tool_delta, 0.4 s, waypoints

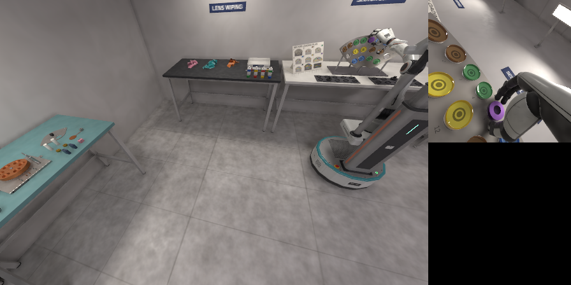R 1664 460 1845, 23 39 89, -43 -78 45, 58, tips 21 26 177, 34 105 179, 8 105 178, -14 58 89, -31 56 80. Base. Camera 1618, -4 73 68, 100 6 0

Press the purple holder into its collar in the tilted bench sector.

R501500498501500500487t500506500i500491499m501493499r500499505l501499505 B500500500
